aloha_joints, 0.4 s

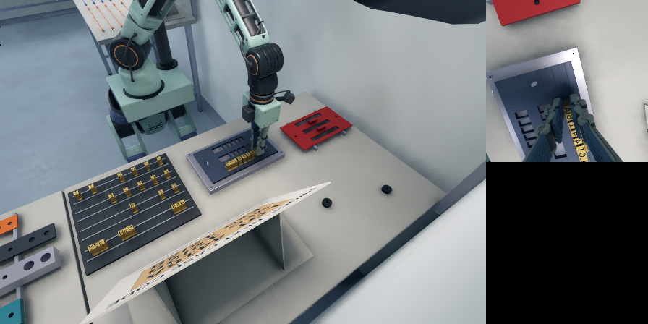R joints -56 36 -44 100 29 55 91, 488 200 52, 1 0 -100, 100 -1 1, 13. Torso joints 313. Base. Camera 920 -140 618, -54 36 -76, 54 84 1
[-0.974, 0.635, -0.759, 1.745, 0.514, 0.967, 1.591, 0.10, 0.313, 0.000, 0.000, 0.000]

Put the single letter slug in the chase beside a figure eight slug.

[-0.968, 0.644, -0.751, 1.750, 0.522, 0.954, 1.585, 0.21, 0.313, 0.000, 0.000, 0.000]
